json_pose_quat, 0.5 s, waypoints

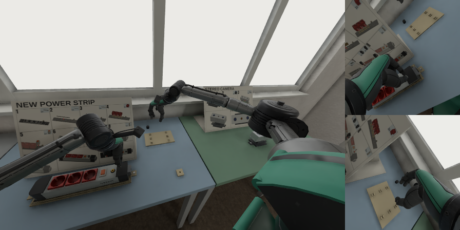R 599 -299 143, 0 1 -100, 95 30 0, 42, tips 15 18 124, 23 75 126, 6 75 125, -10 40 66, -22 39 59. L 459 -65 98, -22 9 -97, -90 36 24, 0, tips 15 -38 124, 16 -54 126, 6 -45 65, -10 -42 57, -22 -41 52. Base. Camera 144 -53 509, 66 -51 -55, -57 -82 9
{"right": {"position": [0.599, -0.299, 0.143], "rotation": [0.003, -0.593, -0.805, -0.003], "gripper": 0.042, "thumb": [0.015, 0.018, 0.124], "index": [0.023, 0.075, 0.126], "middle": [0.006, 0.075, 0.125], "ring": [-0.010, 0.040, 0.066], "little": [-0.022, 0.039, 0.059]}, "left": {"position": [0.459, -0.065, 0.098], "rotation": [0.068, 0.558, -0.821, -0.099], "gripper": 0.000, "thumb": [0.015, -0.038, 0.124], "index": [0.016, -0.054, 0.126], "middle": [0.006, -0.045, 0.065], "ring": [-0.010, -0.042, 0.057], "little": [-0.022, -0.041, 0.052]}, "base": [0.000, 0.000, 0.000]}

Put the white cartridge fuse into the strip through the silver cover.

{"right": {"position": [0.599, -0.299, 0.144], "index": [0.023, 0.076, 0.126], "little": [-0.021, 0.039, 0.059]}, "left": {"position": [0.474, -0.038, 0.085], "rotation": [0.082, 0.582, -0.801, -0.118], "thumb": [0.016, -0.047, 0.121], "index": [0.017, -0.046, 0.123], "ring": [-0.011, -0.041, 0.058], "little": [-0.021, -0.041, 0.052]}}
